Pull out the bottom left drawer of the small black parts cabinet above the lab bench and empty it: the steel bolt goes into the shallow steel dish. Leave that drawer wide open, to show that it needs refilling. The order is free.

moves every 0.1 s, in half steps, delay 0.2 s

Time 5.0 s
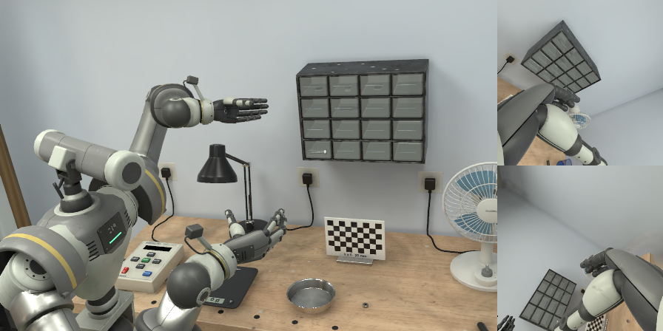C523 R490620473509484598599510492081t513490603i518589604m503589605r489590602l476588586e419691420 L495595571594494468467471410080t513510603i518411604m503411605r489410602l476412586e423604636

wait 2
Li501500500r500509501l500502501
Lm501500500r500536496l502520506
Li502500500m502500500r502553473l505545497
Lr502542457l506551473
Lr502518463l503530461
Ll501509472
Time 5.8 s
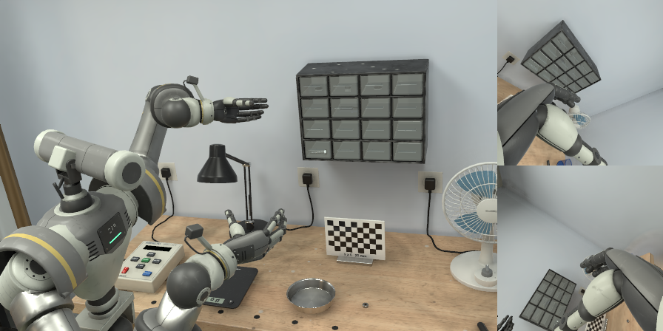C523 R490620473509484598599510492081t513490603i518589604m503589605r489590602l476588586e419691420 L495595571594494468467471410080t513510603i519411604m504411605r489449595l479436591e423604636

Ll501500489
Lr500500496l501500495
L500500500498500499500l500499497
L503498499491502499500r500500498e495500501
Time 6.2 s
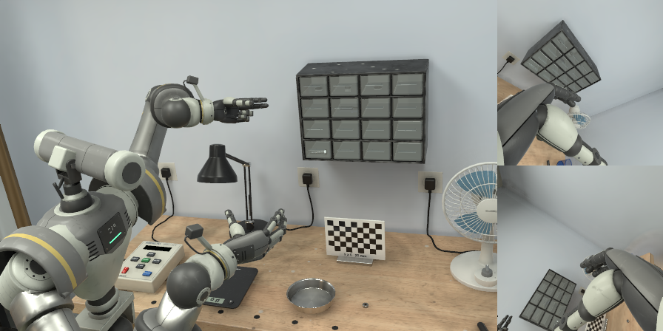C523 R490620473509484598599510492081t513490603i518589604m503589605r489590602l476588586e419691420 L495595571594494468467471410080t513511603i520411604m505411605r491467559l482468554e423604636

L507496500478506498500l500500499e486498501
L510492499462508498500e476496502
L511490502446510496500e466496503
L513486505431512494500e459500506
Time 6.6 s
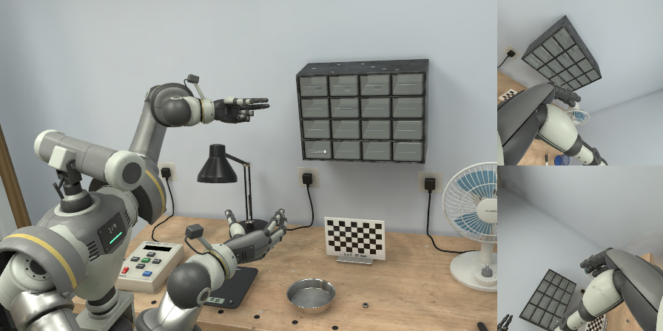C523 R490620473509484598599510492081t513490603i518589604m503589605r489590602l476588586e419691420 L496594571594491466466464413080t513511603i520411604m505411605r491467556l482467550e422604636

L513482513419512496500e454504508
L512478519409512497500e449508507
L508472526403512499500e445510507
L503468530400510497500e445514507
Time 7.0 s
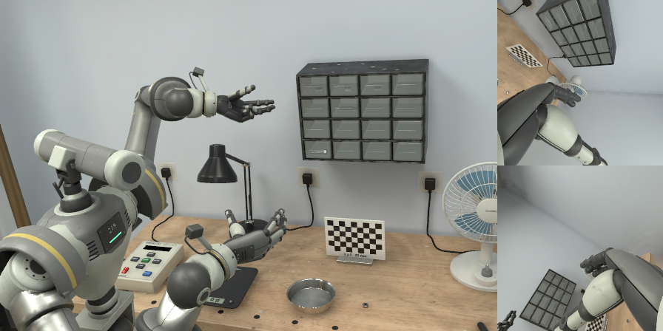C523 R490620473509484598599510492081t513490603i518589604m503589605r489590602l476588586e419691420 L498590572590472468458429443080t513511603i520411604m505411605r492467556l482467550e413604637

L499468534402510498500e448518506
L496468537409512497500e452522507
L495468536420510497500e458518505
L493474531434508498500e465516505
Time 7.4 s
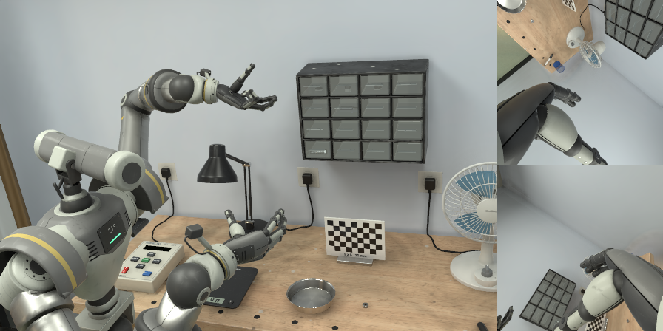C523 R490621473509484598599510492081t513490603i518589604m503589605r489590602l476588586e419691420 L499584579588454489454411509080t513511603i520411604m505411605r492467556l482467550e402607639

L493482524453506498500e475514504
L496490514473504498500e486510504
L499496506e495504501
Le498500499
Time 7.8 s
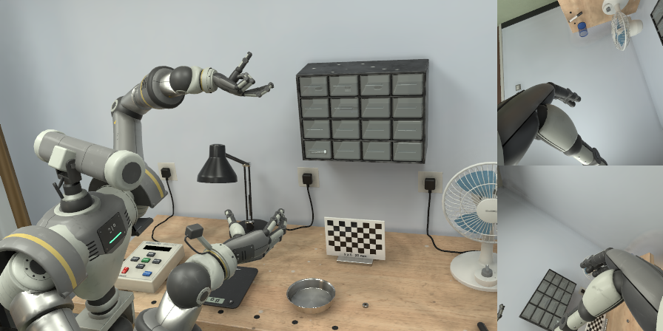C523 R490620473509484598599510492081t513490603i518589604m503589605r489590602l476588586e419691420 L498578587587451507455428553080t513511603i520411604m505411605r492467556l482467550e394610640

L500500500500500500500
hold
R500498500 L500498500
R500488500e488478481 L500490500e535520519
R500474500e479450464 L501474498e571534533
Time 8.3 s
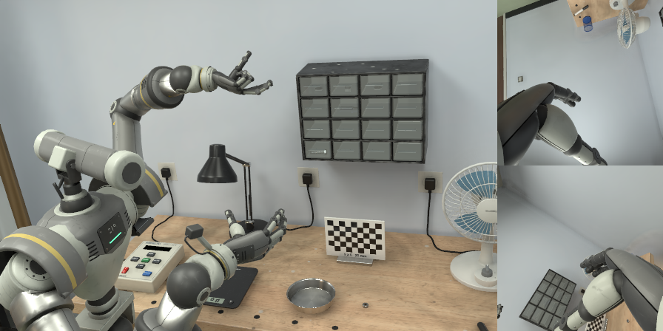C523 R490620473509484598599510492081t513490603i518589604m503589605r489590602l476588586e419691420 L498577588587451509455431557080t513511603i520411604m505411605r492467556l482467550e394611640

R503462499e479438464 L503462499e583528528
R503462499e485438470 L504460500e576516517
R500466500e485446475 L501466498e566512511
R498480499e489464479 L498478499e553518508
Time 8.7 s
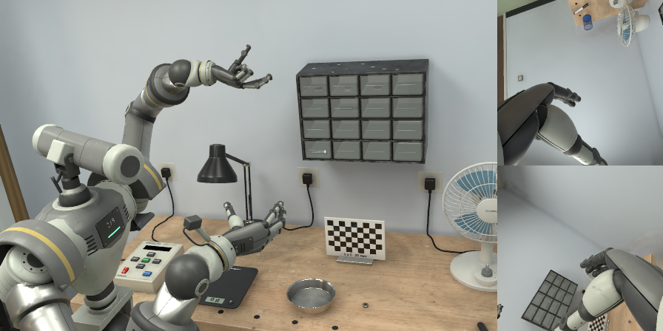C523 R490615473509484598599510492081t513490603i518589604m503589605r489590602l476588586e416682414 L498572588587451509455431557080t513511603i520411604m505411605r492467556l482467550e405615645

R497492501e494484487 Le535518504
L499500502500500500500
hold
hold
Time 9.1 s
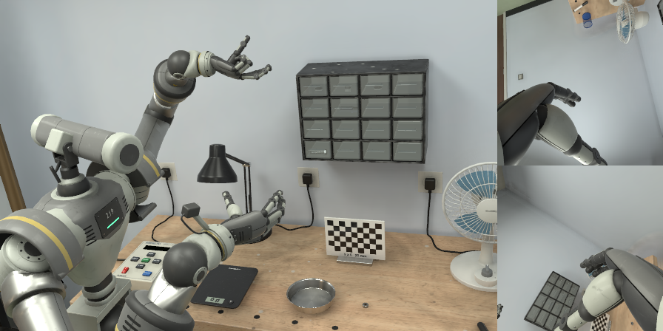C523 R490611473509484598599510492081t513490603i518589604m503589605r489590602l476588586e413674410 L498567587587451509455431557080t513511603i520411604m505411605r492467556l482467550e417619646

R501500498 L514496499498504499500t500499500i500503501m500501500
L533492503498510496500t500496501i500507501m500504500
L560490505493518491500t500493501i500510501m500507500
L579486507491522488500t500491501i500510500m500510500
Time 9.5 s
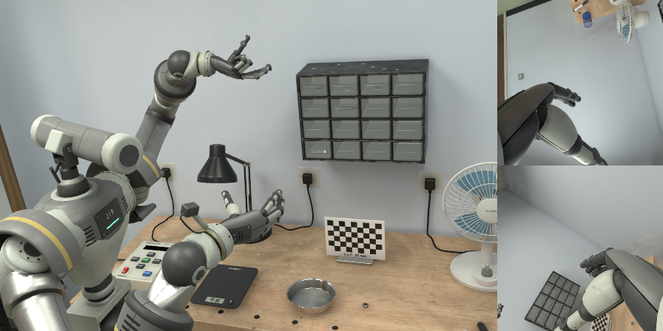C523 R490610473509484598599510492081t513490603i518589604m503589605r489590602l476588586e413674410 L499567587587451508456431557080t513510603i520412605m505411605r492467556l482467550e418619646

L596488510487524483500t500490500i500510500m500511500
L606490514483524478500t500489500i500510500m500511500
L606494516481520473500t500489500i500510500m500510500
L603502514480514472500t500489500i500510500m500510500
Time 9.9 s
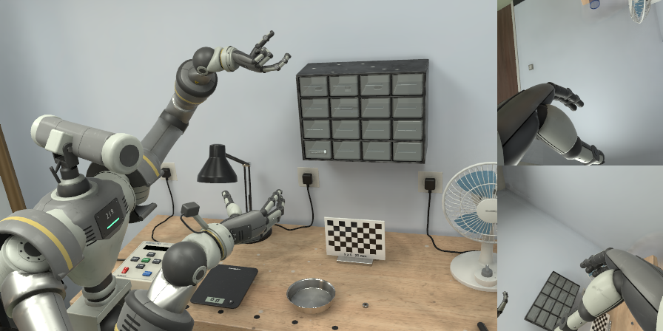C523 R490610473509484598599510492081t513490603i518589604m503589605r489590602l476588586e413674410 L515564589583444498460439568064t513500605i520425605m505422605r492467556l482467550e429625645

L594508509477510472500t500489500i500511500m500511500
L587512502475508471500t500489500i500511500m500511500
L572514496471506474500t500490500i500506500m500510500
L559516491469506477500t500497500i500504500m500505500
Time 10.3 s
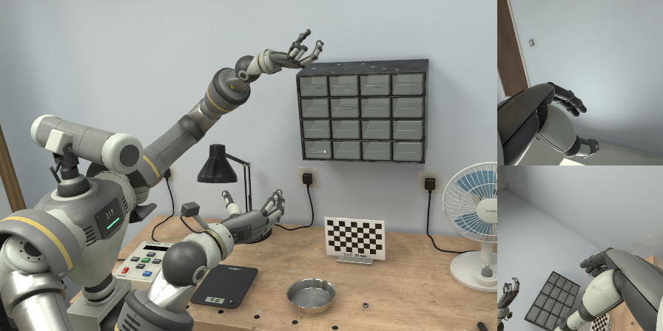C523 R490610473509484598599510492081t513490603i518589604m503589605r489590602l476588586e413674410 L536564591570429499459458581037t513487605i520438606m505435605r492467556l482467550e442631641

L544514489468508479500t500497500m500504500
L533516492466508482500t500497499i500503499m500502499
L521516496465508484500t501488497i499506498m500506498r500499498l500500499
L512516500466510487500t500498500i500499500m500501500r500499500l501500500
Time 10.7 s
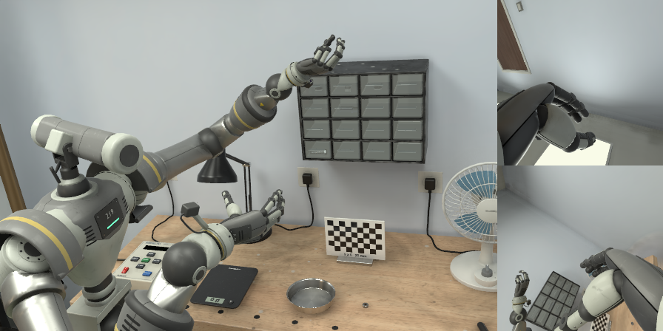C523 R490610473509484598599510492081t513490603i518589604m503589605r489590602l476588586e413674410 L549566590557419513458485590021t513479605i520445606m505444605r492467556l482467550e456642632

L503516506465510489500t500497500i500501500m500502500
L495520513464512490500t499504501i501497501m500497501r500500501l500500501
L493528519465512493500
L488532528465512493500
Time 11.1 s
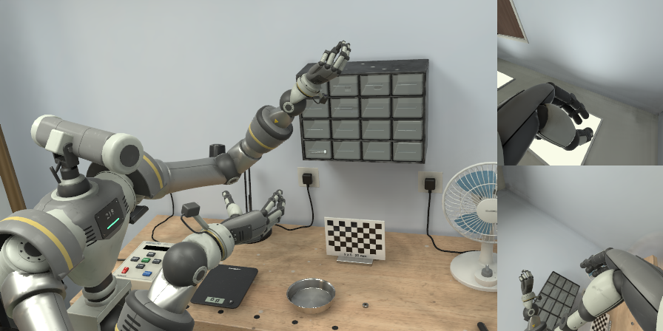C523 R490610473509484598599510492081t513490603i518589604m503589605r489590602l476588586e413674410 L552570590550419530465513593013t513473604i520448605m505448605r492466555l482467550e466660619

L486540536465512493500i500499500
L483546541465512493500e487558467
L484554546464512495500e483560467
L485564549463510496500e475558471
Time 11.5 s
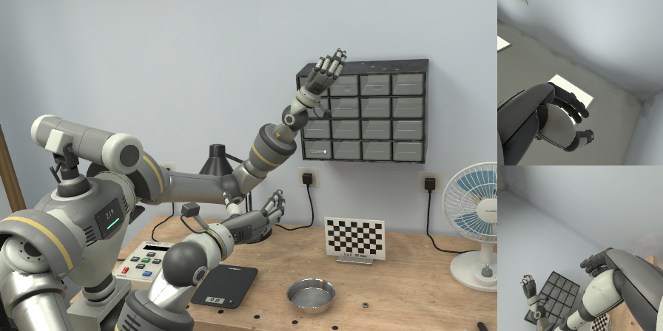C523 R490610473509484598599510492081t513490603i518589604m503589605r489590602l476588586e413674410 L550577597550427546475538589017t513475604i520446605m505445605r492466556l482467550e467672610

L483572553463510496500e467556478
L481580556463510496500e463556480
L481584556463508499500e459554483
L482588554463508499500e457550482
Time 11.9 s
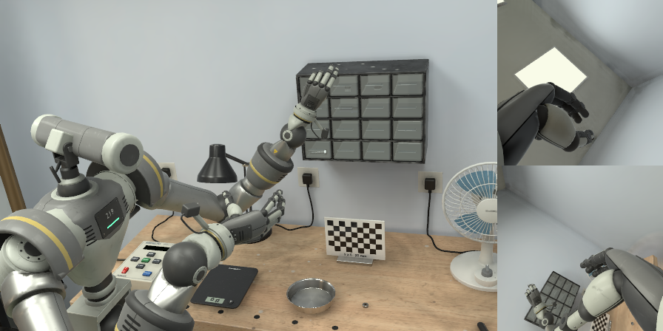C523 R490610473509484598599510492081t513490603i518589604m503589605r489590602l476588586e413674410 L546591608553440560483562577017t512476604i520446605m505445605r492466556l482467550e461685605

L480590553464506498500e456546481
L479592555466506499500e453544481
L477590554465506500500e456540481
L477590554465504500500e458536480
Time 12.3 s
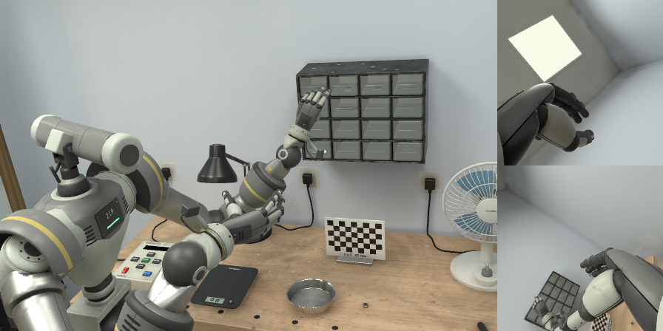C523 R490610473509484598599510492081t513490603i518589604m503589605r489590602l476588586e413674410 L542611620556457571488581558017t512476604i520446605m505445605r492466556l482467550e452696601

L479590555466502499500e462532478
L479590555464502498500
L481588556463502499500
L483588560462502501500
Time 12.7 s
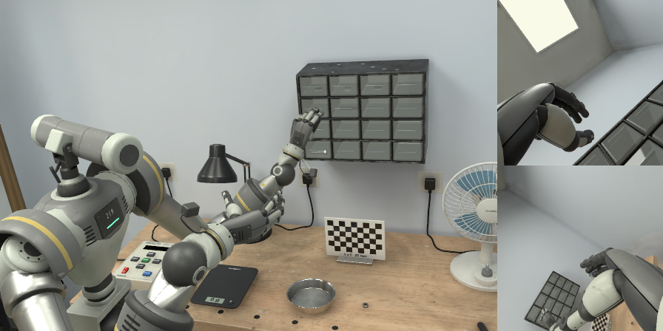C523 R490610473509484598599510492081t513490603i518589604m503589605r489590602l476588586e413674410 L537631632559476577491593536017t512476604i520446605m505445605r492466556l482467550e442704598

L488586560462500501500
L490582559462500501500
L496576554466500503500
L501566545469500505500
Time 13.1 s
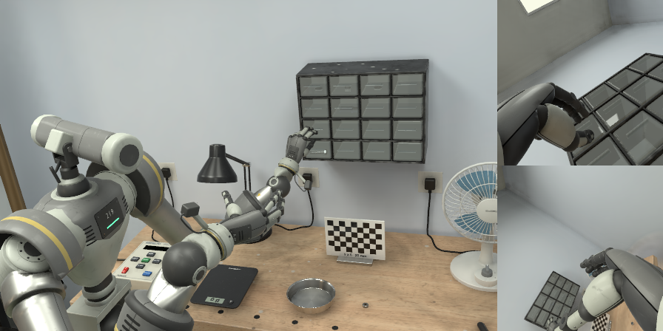C523 R490610473509484598599510492081t513490603i518589604m503589605r489590602l476588586e413674410 L534650645560498580491599509017t512476604i520446605m505445605r492466556l482467550e437708592

L501550533476500505500e515502471
L501534522485500503500
L501516510
L502504504497500501500
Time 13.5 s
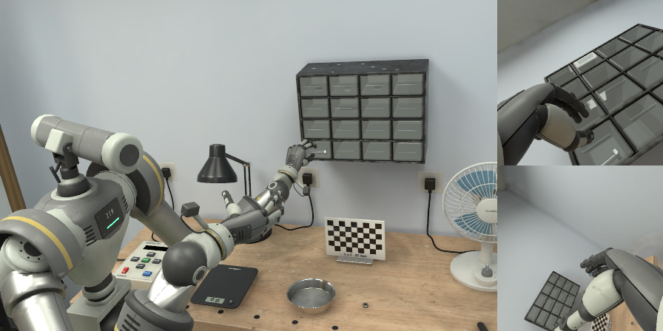C523 R490610473509484598599510492081t513490603i518589604m503589605r489590602l476588586e413674410 L533665655560518578488598487017t512476604i520446605m505445605r492466556l482467550e438710587

hold
L501500498
hold
hold
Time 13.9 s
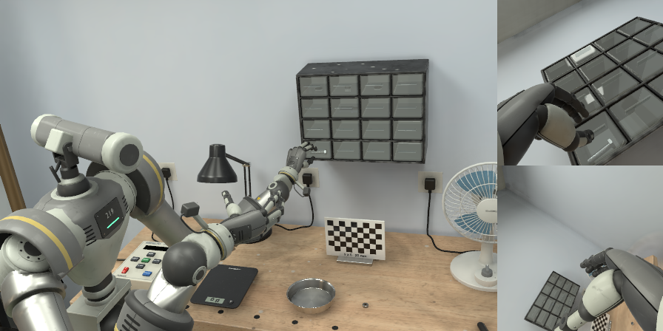C523 R490610473509484598599510492081t513490603i518589604m503589605r489590602l476588586e413674410 L534667657560521577488598483017t512476604i520446605m505445605r492466556l482467550e438710586

L502500508
L505500519
L509500528
L511502532t500499500i500502500m500502500
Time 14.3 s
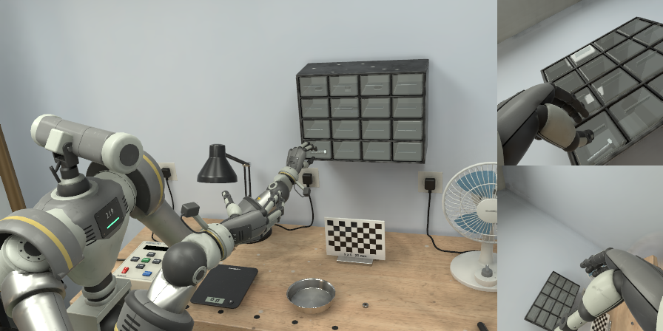C523 R490610473509484598599510492081t513490603i518589604m503589605r489590602l476588586e413674410 L534668657560521577488598484017t512476604i520446605m505445605r492466556l482467550e439709587

L510502529t500496500i500505500m500505500
L509502524i500505500
L505500515t500496500i500505500m500505500
L502500508t500497500i500505500m500505500
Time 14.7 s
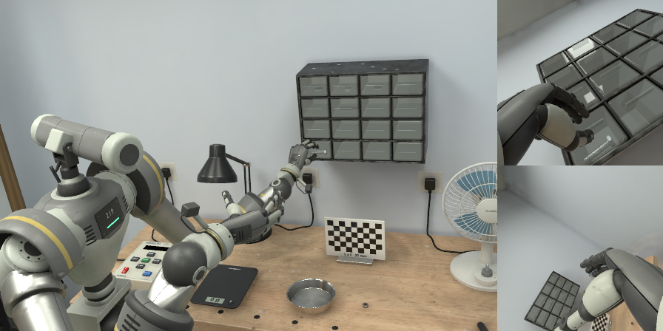C523 R490610473509484598599510492081t513490603i518589604m503589605r489590602l476588586e413674410 L536668663560520577488598484014t513474604i520448605m505447605r492466556l482467550e440707592

Lt500497500i500505500m500505500
L501500503t500497500i500506500m500505500
Lt500496500m500505500
Lt500496499i499504499m500502499
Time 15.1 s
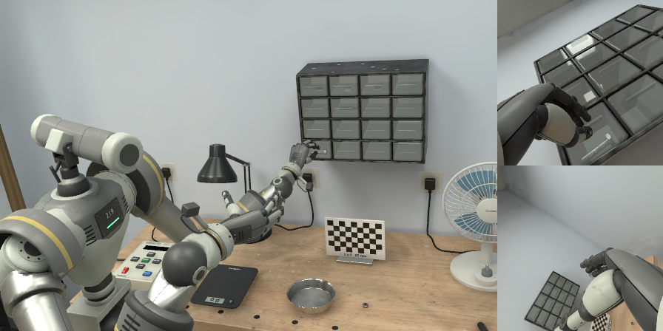C523 R490610473509484598599510492081t513490603i518589604m503589605r489590602l476588586e413674410 L537668665560521577488598484003t513470604i520454606m505454605r492466556l482467550e440706594

Lt502483493i497508496m499507495r500500498l500500498
Lt504473486i496513493m499511492l501500498
L499500497t504470484i496515492m499513492r500500497
L495500488i496516492l501499498
